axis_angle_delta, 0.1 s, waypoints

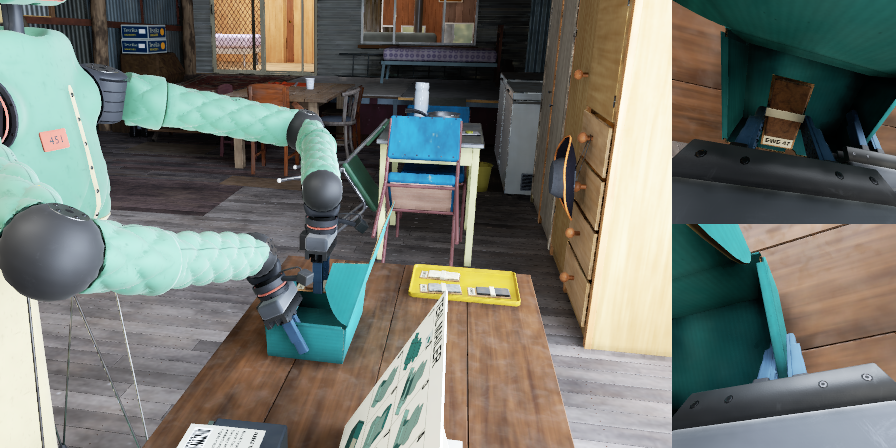R 696 -77 31, 47 1 -88, 3 -100 0, 9. L 694 72 105, -1 1 -100, 4 -100 -1, 49. Base. Camera 1017 -1162 646, -22 93 -30, 97 23 1

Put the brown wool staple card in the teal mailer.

right position: 0.0 0.1 -0.6; rotation: -0.25 0.20 0.95 0.6; gripper: 0.0
left position: 0.0 -0.5 -6.6; rotation: -0.25 -0.29 0.92 1.0; gripper: 4.1
base: 0.0 0.0 0.0
